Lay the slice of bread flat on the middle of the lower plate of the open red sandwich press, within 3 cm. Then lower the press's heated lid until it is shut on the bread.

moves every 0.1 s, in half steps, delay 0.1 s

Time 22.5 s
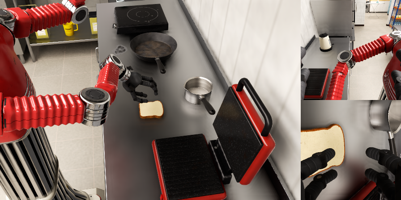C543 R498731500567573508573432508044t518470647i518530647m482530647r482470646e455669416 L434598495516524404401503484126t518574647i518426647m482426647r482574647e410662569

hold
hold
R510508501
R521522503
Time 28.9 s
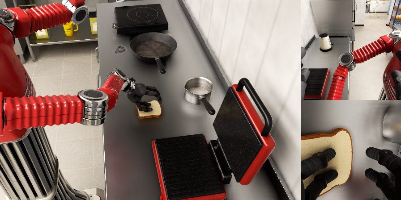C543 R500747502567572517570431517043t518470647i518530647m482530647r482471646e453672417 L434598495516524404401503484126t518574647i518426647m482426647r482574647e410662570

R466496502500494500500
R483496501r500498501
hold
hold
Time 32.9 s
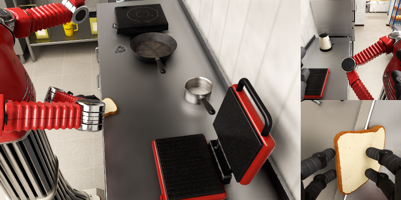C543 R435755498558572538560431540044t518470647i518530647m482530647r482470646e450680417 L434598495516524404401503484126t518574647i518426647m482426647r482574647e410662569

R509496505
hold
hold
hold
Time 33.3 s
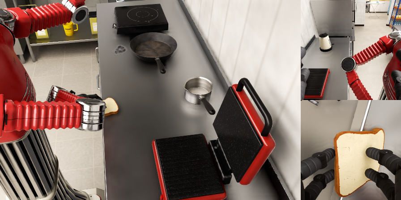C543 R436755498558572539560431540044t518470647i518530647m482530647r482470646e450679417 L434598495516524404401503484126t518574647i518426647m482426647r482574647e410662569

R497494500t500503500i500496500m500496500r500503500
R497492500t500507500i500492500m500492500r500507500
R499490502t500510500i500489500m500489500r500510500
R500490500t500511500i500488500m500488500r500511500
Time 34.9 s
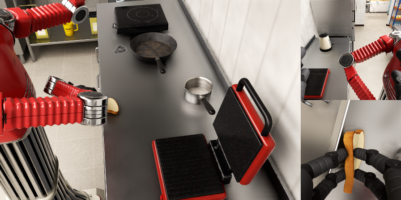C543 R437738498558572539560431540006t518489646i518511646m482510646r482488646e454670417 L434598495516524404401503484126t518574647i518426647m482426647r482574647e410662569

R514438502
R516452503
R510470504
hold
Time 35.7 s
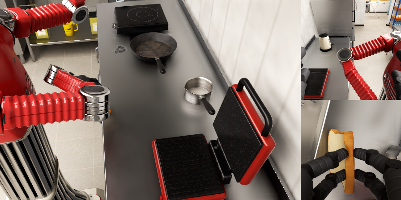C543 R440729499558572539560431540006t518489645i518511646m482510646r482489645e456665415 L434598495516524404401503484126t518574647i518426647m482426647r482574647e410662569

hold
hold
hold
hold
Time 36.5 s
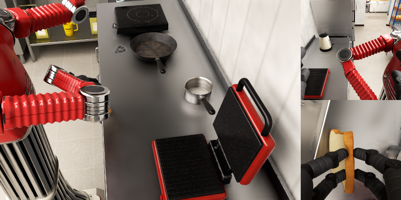C543 R440729499558572539560430540006t518489645i518510646m482510646r482489645e456665415 L434598495516524404401503484126t518574647i518426647m482426647r482574647e410662569

hold
hold
hold
hold
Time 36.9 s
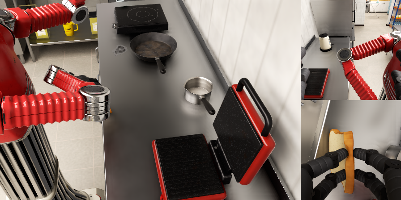C543 R440729499558572539560430540005t518489645i518510646m482510646r482489645e456665415 L434598495516524404401503484126t518574647i518426647m482426647r482574647e410662569

hold
R515482489
R534466479500502500500
R554456463500504500500
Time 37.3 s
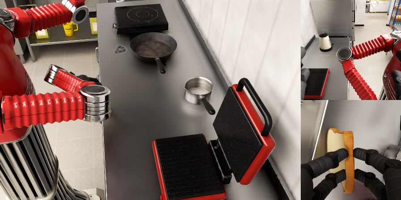C543 R443726497558572538560430540005t518489645i518510646m482510646r482489645e458662412 L434598495516524404401503484126t518574647i518426647m482426647r482574647e410662569

R566456452500504500500t500501500
R577460440500504500500
R581466435500504500500
R582472434500504500500
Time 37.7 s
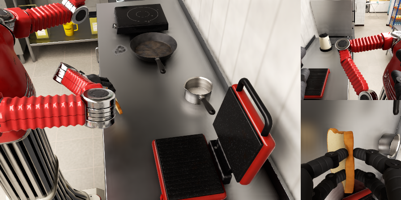C543 R458718486559572537561430538005t518489646i518510646m482510646r482489645e464654396 L434598495516524404401503484126t518574647i518426647m482426647r482574647e410662569

R584476432500504500500e511478403
R583480430500506500500e505482403
R582482428e500478406
R582484428500504497500
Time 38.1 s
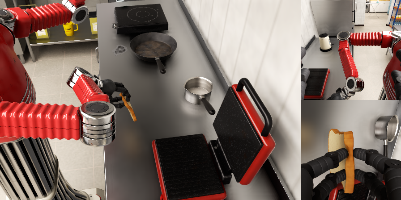C543 R476715472560572535562430536005t518489646i518510646m482510646r482489645e465649376 L434598495516524404401503484126t518574647i518426647m482426647r482574647e410662569

R582488428498504499500
R585490428500506500500
R583490430500506500500
R583492427
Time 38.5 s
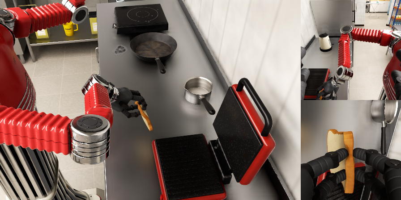C543 R493713457561572533563430534005t518489646i518510646m482510646r482489645e463646360 L434598495516524404401503484126t518574647i518426647m482426647r482574647e410662569

R583494427500504500500
R580496427500504500500
R579498428500504500500
R581500430500504500500
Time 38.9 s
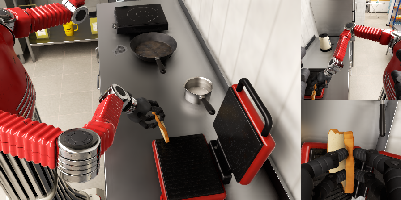C543 R510713442562572531564430532005t518489646i518510646m482510646r482489645e459644348 L434598495516524404401503484126t518574647i518426647m482426647r482574647e410662569

R583500427500506500500
R582502428e488488474
R579504428500504500500e490492481
R572506433500504500500
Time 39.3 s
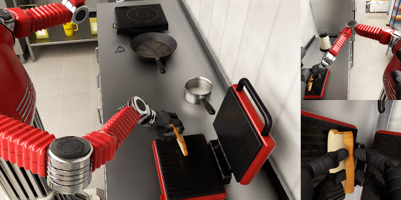C543 R527715427563572529565430530005t518489646i518510646m482510646r482489645e456642342 L434598495517524404401503484126t518574647i518426647m482426647r482574647e410662569

R567508439500504500500r500501500
R552510453500504500500
R540510463
R513520479
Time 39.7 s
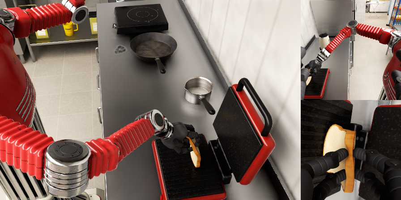C543 R539717417564572528566431528005t518489646i518510646m482510646r482489646e455643340 L434598495516524404401503484126t518574647i518426647m482426647r482574647e410662569

R492532488m500499500
R477542490
R472544489
R467544487i500499500
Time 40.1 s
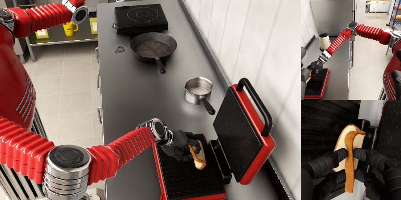C543 R536726414564572528566431528005t518489646i518510646m482510646r482489646e454648339 L434598495516524404401503484126t518574647i518426647m482426647r482574647e410662569

R467540487
R469534486
R471530488m500500499r500500501
R478520491t500500501m500501500
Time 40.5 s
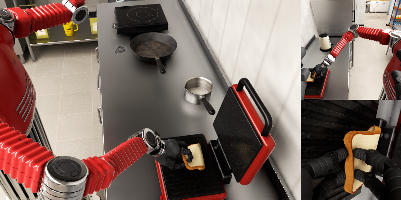C543 R530734412564572527566431528005t518489646i518510646m482510646r482488646e452653335 L434598495516524404401503484126t518574647i518426647m482426647r482574647e410662569

R484512494i500499500
R490504496i500499500
Rm500499500
hold
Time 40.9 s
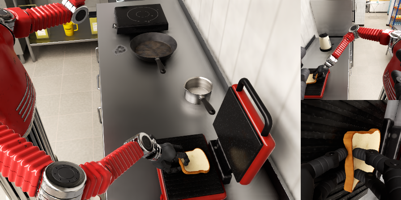C543 R528736411564572528566431528006t518488647i518510646m482511646r482488647e451655334 L434598495516524404401503484126t518574647i518426647m482426647r482574647e410662569

hold
hold
hold
R498492499t500499500i500501501m500501501r500499500
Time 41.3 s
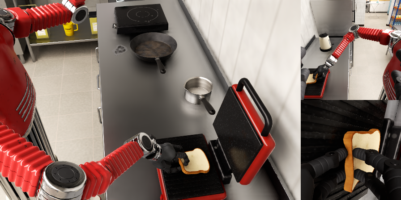C543 R528736411564572528566431528006t518488647i518510646m482510646r482488647e451655334 L434598495516524404401503484126t518574647i518426647m482426647r482574647e410662569

R496488499t500492500i500509501m500509501r500492500
R494486498t500485500i500517500m500517501r500485500
R491486498t500484500i500518500m500518500r500484500
R484488494
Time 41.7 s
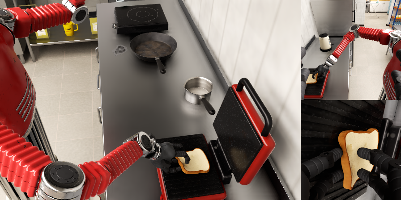C543 R527734411564572528566431528037t518473647i518526647m482526647r482474647e450654333 L434598495516524404401503484126t518574647i518426647m482426647r482574647e410662569

R475492489
R461494481
R446492477e475492465
R440478474e467484455
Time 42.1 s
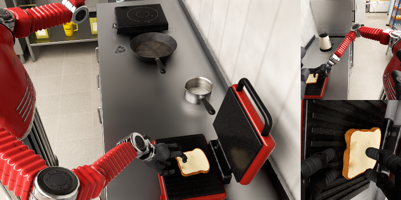C543 R520733407564572527566431528043t518470647i518530647m482530647r482470647e446653327 L434598495516524404401503484126t518574647i518426647m482426647r482574647e410662569

R445456475
R474426485501502498500
R507402498501506496500
R537394509501508496500
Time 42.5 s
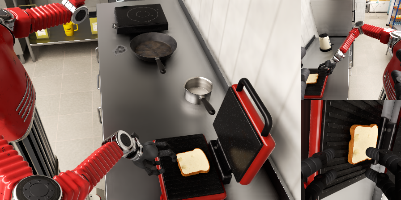C543 R514720404565571527565429527044t518470647i518530647m482530647r482470647e441648321 L434598495516524404401503484126t518574647i518426647m482426647r482574647e410662569

R552396517501508496500
R561402519501508493500
R565404520501508493500e525454532
R568406520502508494500
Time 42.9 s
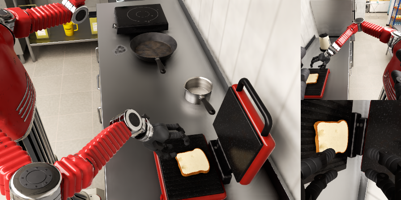C543 R527700408570568524564426522044t518470647i518530647m482530647r482470647e445639325 L434598495517524404401503484126t518574647i518426647m482426647r482574647e410662570

R569410521502508494500
R574410522501508493500
R577412522501508493500
R575412524502508491500
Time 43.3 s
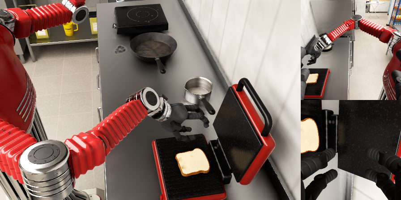C543 R542683412574565521562424518044t518470647i518530647m482530647r482470647e451632335 L434598495517524404401503484126t518574647i518426647m482426647r482574647e410662569

R574416522502508491500
R577412522502508491500
R577416522501508493500
R567424521502508494500
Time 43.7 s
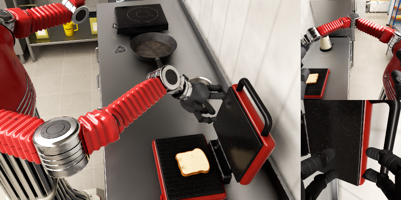C543 R558666416578561517559421514044t518470647i518530647m482530647r482470647e456627346 L434598495517524404401503484126t518574647i518426647m482426647r482574647e410662569

R559432517502508494500
R545448513
R533456508501504496500
R517474505
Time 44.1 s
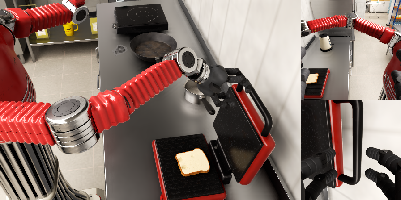C543 R569656419580559515558419510044t518470647i518530647m482530647r482470647e459624357 L434598495517524404401503484126t518574647i518426647m482426647r482574647e410662569

R504488501
hold
hold
hold
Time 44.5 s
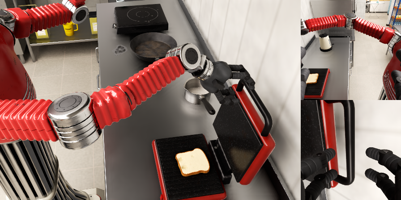C543 R569655420580558515557419510044t518470647i518530647m482530647r482470647e460624358 L434598495516524404401503484126t518574647i518426647m482426647r482574647e410662569

R511506502
R529518504
R545530510
R552534511
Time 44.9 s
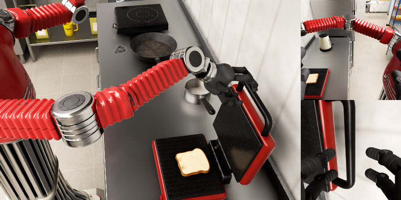C543 R576659421580558515557419510044t518470647i518530647m482530647r482470647e461627363 L434598495517524404401503484126t518574647i518426647m482426647r482574647e410662569

R549532511
R542526507
R532518506
R521514503
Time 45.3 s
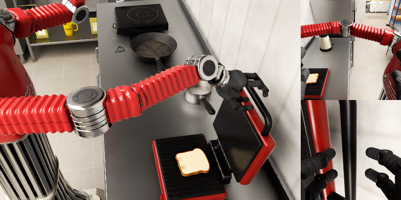C543 R585665422580558515557419510044t518470647i518530647m482530647r482470647e464633375 L434598495517524404401503484126t518574647i518426647m482426647r482574647e410662569

R511504502
hold
hold
hold
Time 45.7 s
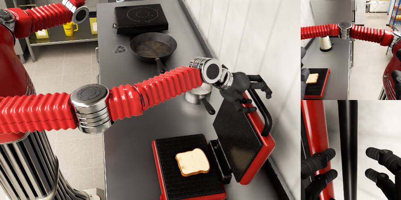C543 R586666423580558515557419510044t518470647i518530647m482530647r482470647e465634378 L434598495516524404401503484126t518574647i518426647m482426647r482574647e410662569

hold
Rt500503500i500497500m500498500r500502500
Rt500506500i500494500m500495500r500506500
Rm500495500
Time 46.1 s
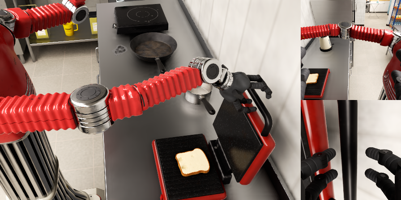C543 R586666423580558514557419510039t518473647i518528647m482528647r482472647e465634378 L434598495516524404401503484126t518574647i518426647m482426647r482574647e410662569

Rt500506500i500494500m500495500r500506500
R497496500t500506500i500494500m500495500r500506500
Rt500506500i500494500m500495500r500506500
Rt500506500i500494500m500495500r500506500
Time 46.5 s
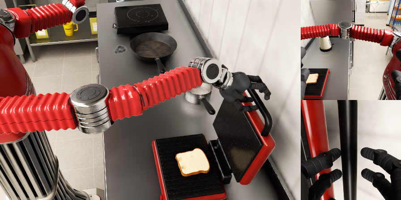C543 R586666423580558514557419510024t518481647i518521647m482522647r482479647e465634378 L434598495516524404401503484126t518574647i518426647m482426647r482574647e410662569

Rt500506500i500494500m500495500r500506500
Rt500506500i500494500m500495500r500506500
Rt500501500i500494500m500495500r500506500
Rt500500499i500494499m500495500r500506499
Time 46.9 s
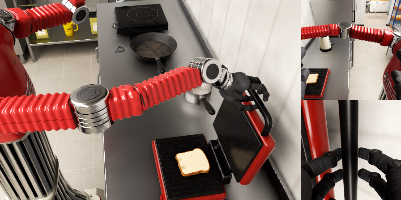C543 R586667423580558514557419510013t518485647i518514647m482517647r482485647e465634378 L434598495516524404401503484126t518574647i518426647m482426647r482574647e410662569

Ri500494499m500495500r500501499
Ri500499499m500495500
R491494498m500495500
R481492497m500495500
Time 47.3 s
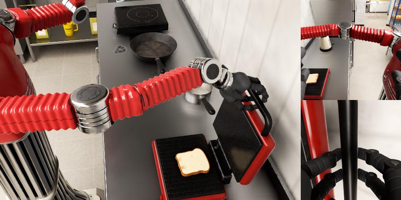C543 R586666423580558514557419510012t518484647i518512647m482512647r482485647e465634377 L434598495516524404401503484126t518574647i518426647m482426647r482574647e410662569

R466490494499500502500t500503499i500494498m500495498r500505498
R450490490499500504500t500510496i500485494m500487494r500515494
R430492486498500506500t500516493i500477489m500480489r500523489e484466425
R415494484499500507500t500516492i500478488m500479488r500523488
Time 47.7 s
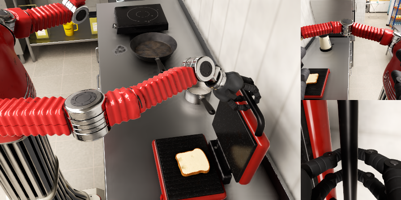C543 R576666421579560514559420511000t518490645i518503643m482504644r482492644e463629365 L434598495516524404401503484126t518574647i518426647m482426647r482574647e410662569

R400496484499500507500t500513494i500485492m500483490r500519490
R388504482499500510500t500512495i500485492m500484491r500518491
R382514479499500510500
R384520480499500510500t500494502i500508504m500506503r500494503
